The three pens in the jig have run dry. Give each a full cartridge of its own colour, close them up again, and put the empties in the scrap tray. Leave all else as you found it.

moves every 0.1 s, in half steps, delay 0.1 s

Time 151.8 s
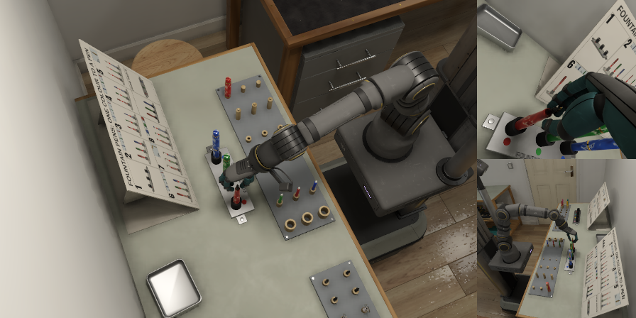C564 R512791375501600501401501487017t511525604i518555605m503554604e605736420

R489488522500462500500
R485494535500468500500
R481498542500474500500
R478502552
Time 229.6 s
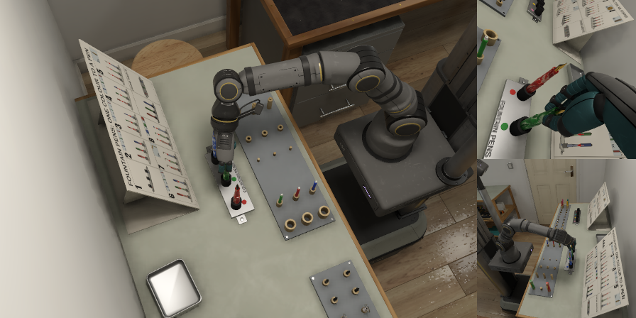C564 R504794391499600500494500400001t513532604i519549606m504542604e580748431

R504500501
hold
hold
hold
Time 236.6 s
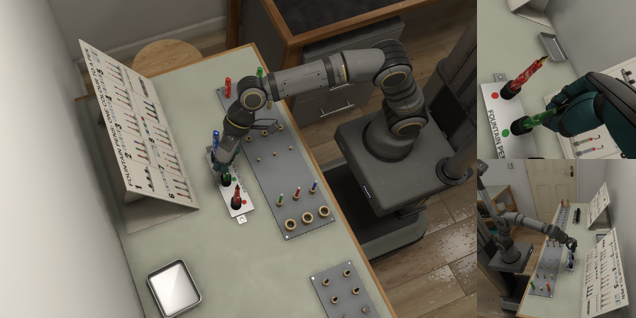C564 R505795391500600502447502415003t513531604i518549605m503543605e594739429

R502500501498398499500
R502500501499406498500
R501500502499422498500t502513495m500498499
R501498502499444498500
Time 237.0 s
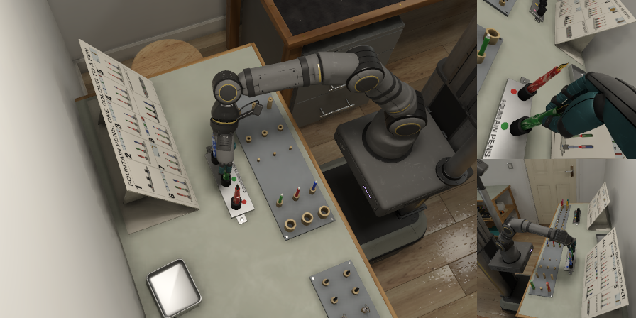C564 R504795390499600501497501400003t513530604i518549605m504543605e581747431

R502494501501466498500
R502492501
hold
hold
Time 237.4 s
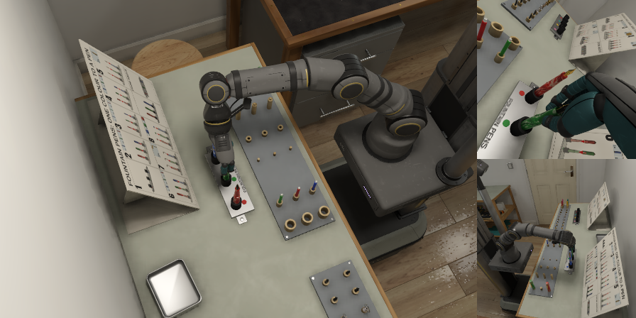C564 R504794390499600501517501401003t513531604i518549605m503543605e574754430

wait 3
Rt501506498i500495498m500499499
R502496501t500499500i500499500m500499500
R504498501i500501500m500501500
R504500501500504500500t500499500i500502500m500502500
R503502503500520500500t500499500i500502500m500503500
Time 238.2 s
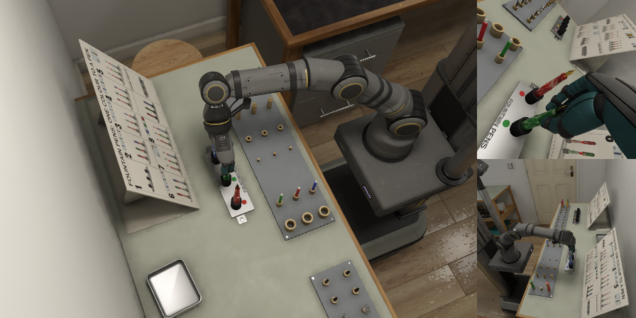C564 R504794390499600501517501402006t513529604i518550606m503544605e573754430

R501500502500540500500t500498500i500503500m500503500
R502500501500570500500t500492500i500506500m500512500
R500500500500594500500t500493500i500505500m500513499
R501500498500612500500t500496500i500503500m501509500
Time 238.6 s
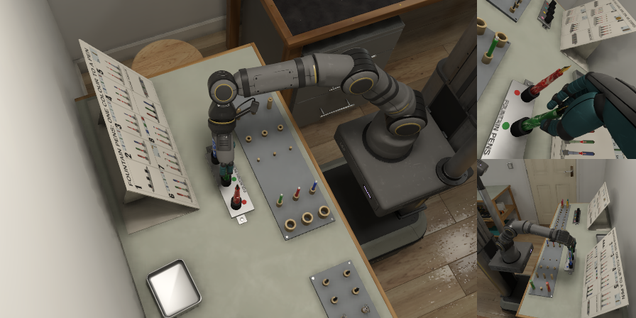C564 R505794390500600501494501400017t513524604i518555606m503552605e578749431

R500498500500620500500m501502500
R499498502500622500500
R499498502499622502500
R500498500501622502500
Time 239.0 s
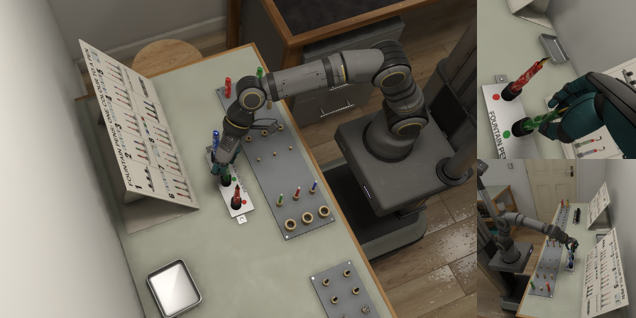C564 R505795390501600502435502424023t513522604i518557606m504557605e593739429

R499498498501622502500
R499496498501622502500
R496496499501622504500
R496496499501624504500
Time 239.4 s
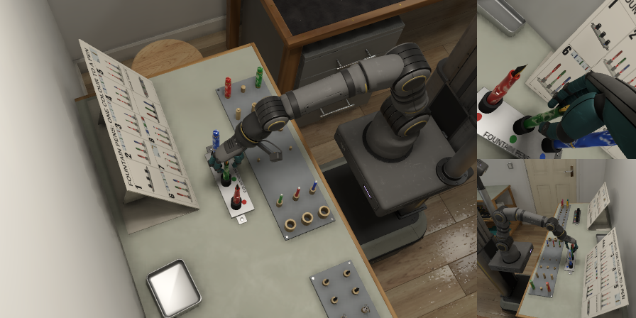C564 R506795390503600501402503479023t513522604i518557606m504557605e602736425

R494496500503624505500
R494498500503624503500
R493496502503624503500e454546417
R495498503504626501500
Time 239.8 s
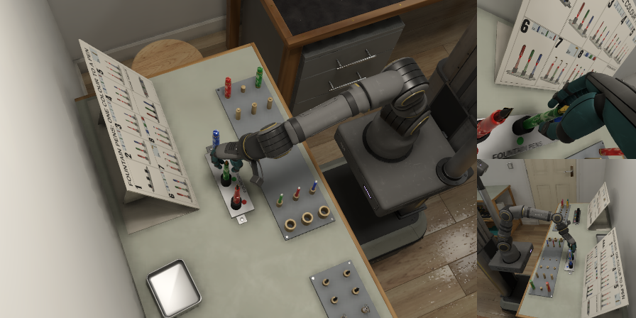C564 R505795389503600499410503544023t513522604i518557606m504557605e600738417

R498498501504622501500
R500500500504606501500
R501500498504584501500
R500500500502552499500
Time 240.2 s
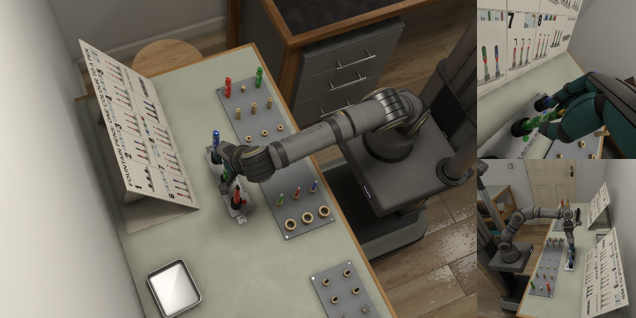C564 R505794389501600499454502589023t513522604i518557606m504557605e590748404

hold
R499500502501510498500
hold
hold
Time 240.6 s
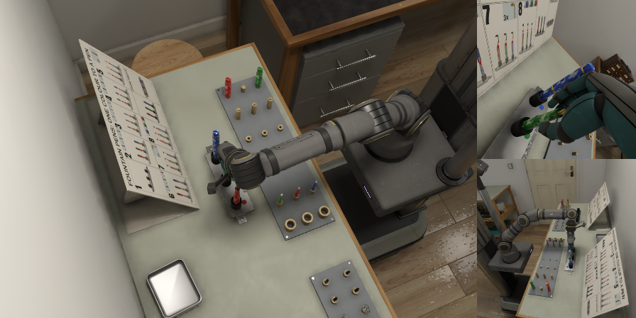C564 R505794389501600499469501595023t513522604i518557606m504557605e585755401

hold
Rt500503500i500496499m500498500
Rt500505500i500494499m500496500
Ri500495500
Rt500504500i500497500m500496500
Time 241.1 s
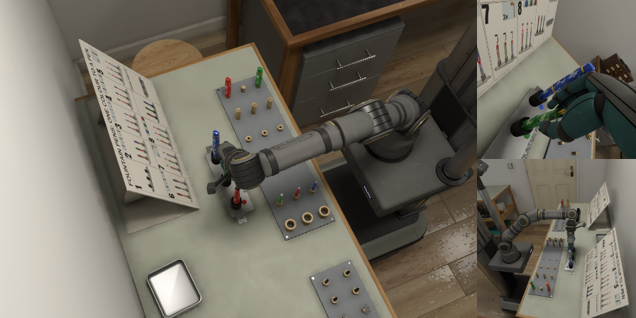C564 R505795389502600499469501595018t513524604i518553605m504555605e585755401

Rt500503500i500496500m500496500
Rt500503500i500496500m500496500
Rt500504500i500496500m500496500
Rt500504500i500501500m500496500
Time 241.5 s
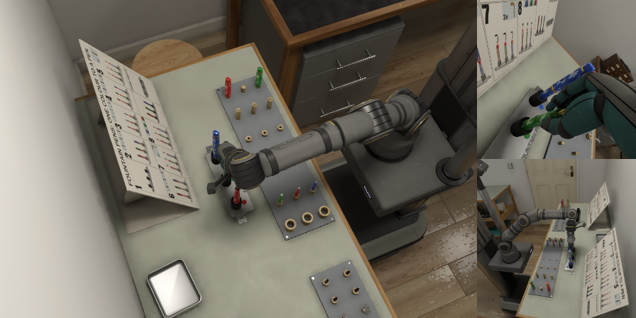C564 R505795389502600499469501595009t513528604i518549605m504550605e585755401

Rt500499500i500501500m500495500
Rt500503499i499497499m500500499
R500500500t501508497i499493498m500499498
Rt501511497i499493498
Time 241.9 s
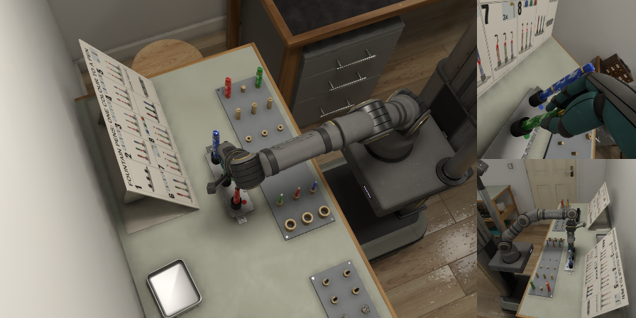C564 R505794389502600499469501595007t513529604i518548605m504548605e585755401

Rt500509497i500494498m500497499
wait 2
R499500502500486500500
R500500500500468500500
R502498501500442500500
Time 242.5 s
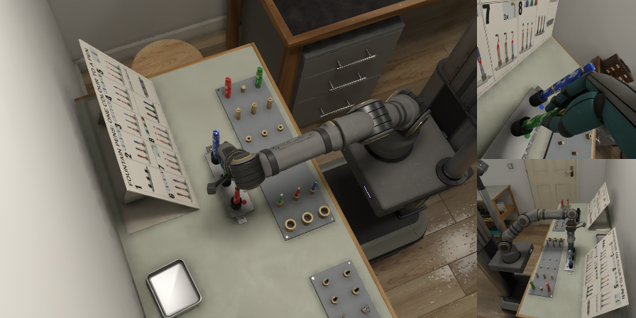C564 R505795389502600500468501595005t513530604i518548605m504548605e585755401

R502498501499422502500
R502498501499408502500
R501498502500402500500i499493498
R501498502500400500500t500510497
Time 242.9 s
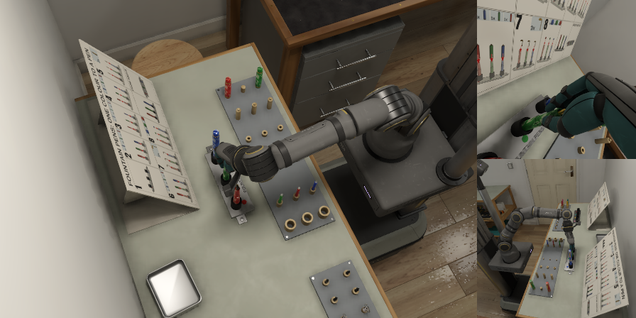C564 R505795389502600500437501577005t513530604i518548605m504548605e593745406

R501498502500400500500t500511496i499492497m500497498
R501500502498400499500t500512496m500496498
R501500502498400499500
R501500502498400499500
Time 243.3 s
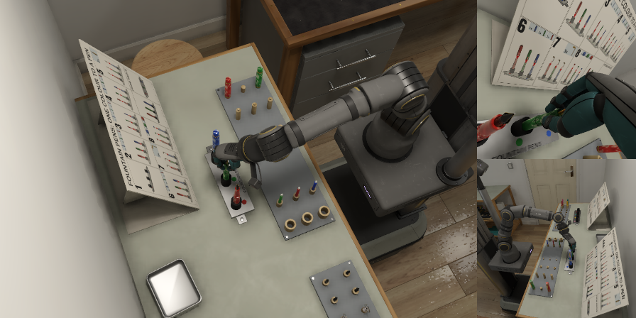C564 R505795389502600501406501533004t513530604i518547605m503548604e601738416

R501500504499400502500
R501500504499402502500
R500500506499402502500
R498500506498400499500
